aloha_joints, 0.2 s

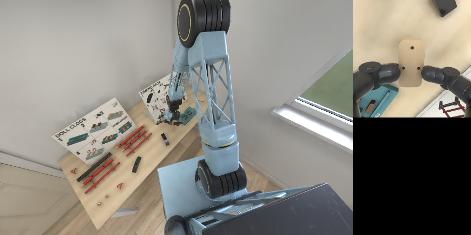R joints 0 36 8 131 0 11 -58, 544 76 69, 4 8 -100, 44 89 9, 26, tips 0 -27 158, 30 111 167, 0 22 160, -30 111 167. Torso joints 504. Base. Camera 10 184 905, 56 -16 -81, -27 -96 0
[0.008, 0.630, 0.135, 2.281, -0.003, 0.191, -1.008, 0.17, 0.000, -0.027, 0.158, 0.030, 0.111, 0.167, 0.000, 0.022, 0.160, -0.030, 0.111, 0.167, 0.504, 0.000, 0.000, 0.000]

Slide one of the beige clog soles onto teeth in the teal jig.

[-0.022, 0.617, 0.078, 2.286, 0.106, 0.177, -0.854, 0.07, 0.000, -0.025, 0.157, 0.030, 0.111, 0.167, 0.000, 0.019, 0.159, -0.030, 0.111, 0.168, 0.504, 0.000, 0.000, 0.000]
